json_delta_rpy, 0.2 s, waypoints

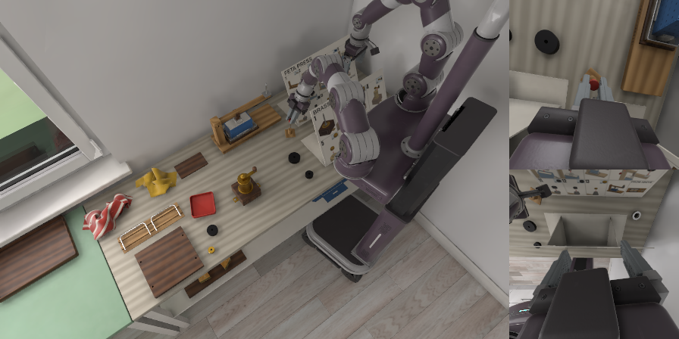R 351 -220 350, 0 0 -100, 0 -100 0, 94. L 478 22 116, 8 42 -90, 98 -20 0, 18. Base. Camera -148 788 1345, 39 -32 -86, -72 -69 -7

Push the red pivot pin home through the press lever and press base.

{"right": {"position": {"x": 0.5, "y": -0.1, "z": -0.1}, "rotation": {"roll": -0.1, "pitch": 0.0, "yaw": 0.0}}, "left": {"position": {"x": 0.4, "y": -0.2, "z": -0.1}, "rotation": {"roll": 0.1, "pitch": 0.0, "yaw": 0.0}, "grip": 0.09}}
